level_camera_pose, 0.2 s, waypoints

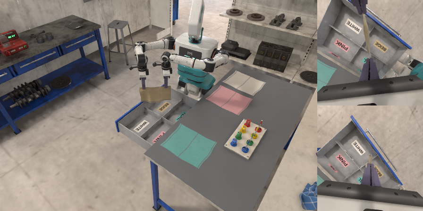R -140 1049 1360, 0 100 0, -8 0 100, 2. L 34 1048 1371, 0 100 0, -7 0 100, 2. Base. Camera 2052, -2 67 74, 100 2 0
R465762590500600500492500600002 L508762593500600500493500600002 B500500500

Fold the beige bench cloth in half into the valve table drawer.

R465763591500600500486500599000 L509763597499600501487499599000
